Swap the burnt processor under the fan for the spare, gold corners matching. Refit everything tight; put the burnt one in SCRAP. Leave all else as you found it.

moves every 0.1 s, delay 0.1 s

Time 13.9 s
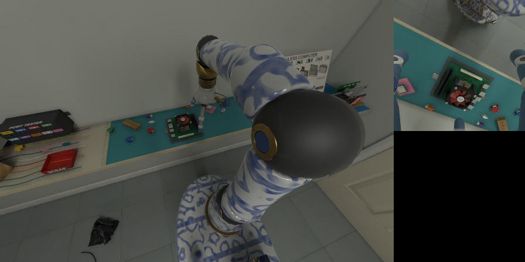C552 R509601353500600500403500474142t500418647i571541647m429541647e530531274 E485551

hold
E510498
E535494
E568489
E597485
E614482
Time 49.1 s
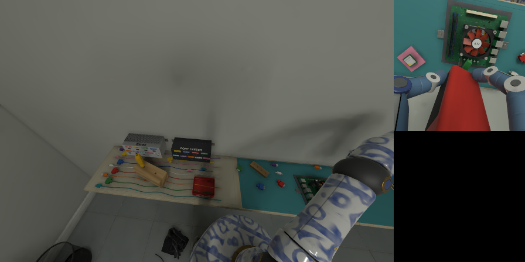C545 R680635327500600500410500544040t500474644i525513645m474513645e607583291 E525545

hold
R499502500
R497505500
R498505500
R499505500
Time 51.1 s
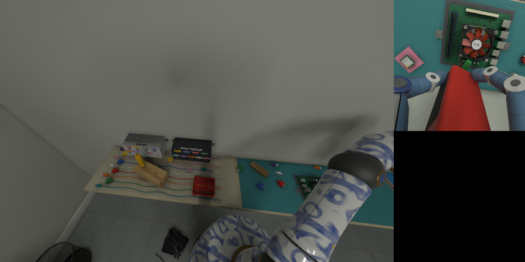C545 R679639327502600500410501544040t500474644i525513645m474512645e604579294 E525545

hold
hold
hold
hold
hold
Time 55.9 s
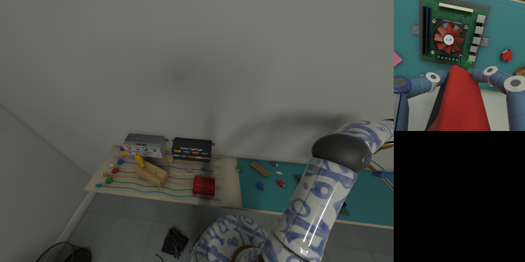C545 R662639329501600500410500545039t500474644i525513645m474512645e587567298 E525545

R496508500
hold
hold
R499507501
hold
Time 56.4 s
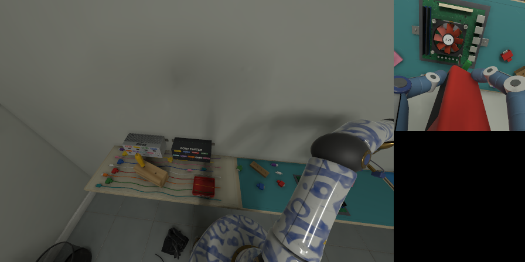C545 R661639329502600500410501545040t500473644i525513645m473512645e585565298 E525545

hold
hold
hold
hold
hold
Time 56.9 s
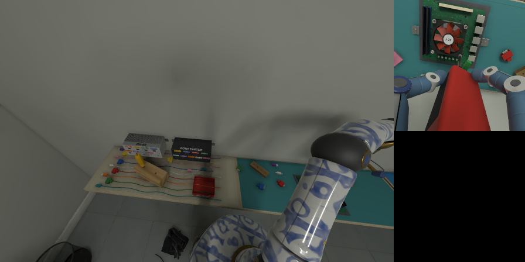C545 R661639329502600500410501545039t500473644i525513645m473512645e586566298 E525545

hold
hold
hold
hold
hold
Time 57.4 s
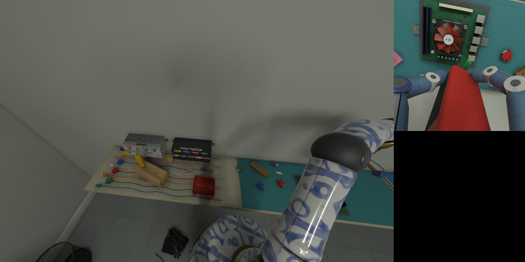C545 R661639329502600500410501545039t500473644i525513645m473512645e586565298 E525545

hold
hold
hold
hold
hold
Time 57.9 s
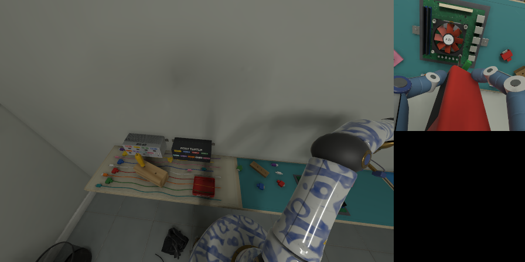C545 R661638329502600500410501545039t500474644i525513645m473512645e586565298 E525545

hold
hold
hold
hold
hold
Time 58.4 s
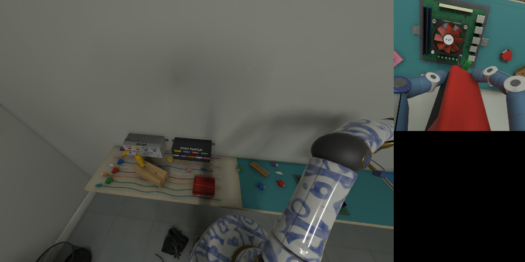C545 R661638329502600500410501545039t500474644i525513645m473512645e586565298 E525545

hold
hold
hold
R500505501
R502500501
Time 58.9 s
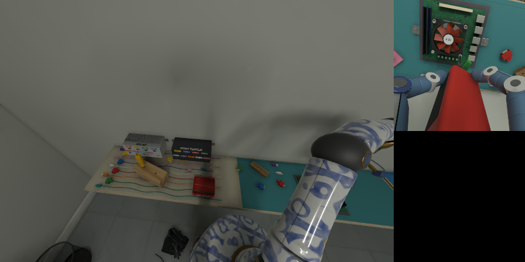C545 R661638329501600500410501545039t500473644i525513645m473512645e586565298 E525545

R502496501
R500491501e500501501
R491487500500498500500
R479487501500495500500
R464489501501492500500
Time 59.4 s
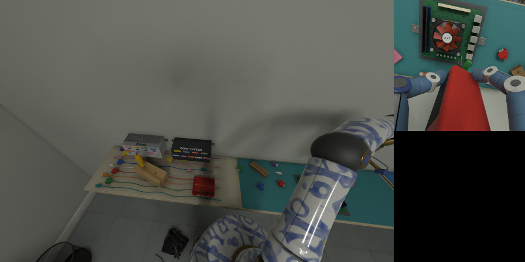C545 R657634329500600500409500541040t500474644i525513645m473512645e582563297 E525545

R453492502500490500500
R446494502500489500500
R444495503500489501500e460475485
R444496502500489501500e463479483
R445497502500488501500
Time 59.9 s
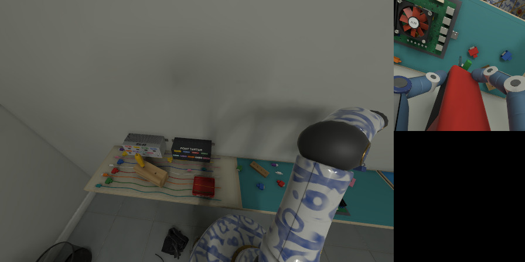C545 R632631331500600501403500524040t500474644i525513645m473512645e565550291 E525545

R444498502499488500500
R444498502499489500500
R444498503500489501500
R445498503500488501500
R445498503500488501500e486490475
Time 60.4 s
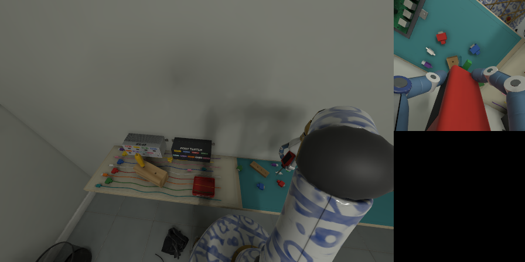C545 R598631332501600502400501500040t500474644i525513645m473512645e549539273 E525545

R445499503500489501500
R445499502500489500500
R445499502500488500500
R445499502500488501500
R445500503500489501500
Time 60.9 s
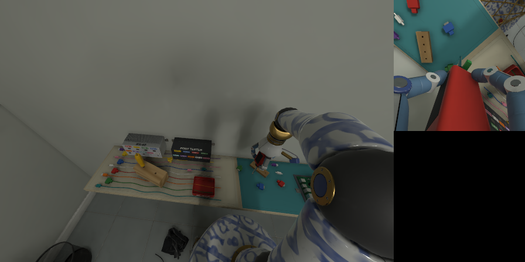C545 R571631333501600502402501481040t500474644i525513645m473512645e545535263 E525545

R446500503500489500500
R445499502500489500500
R445499502500489501500
R445500503500488501500
R445501503500488501500
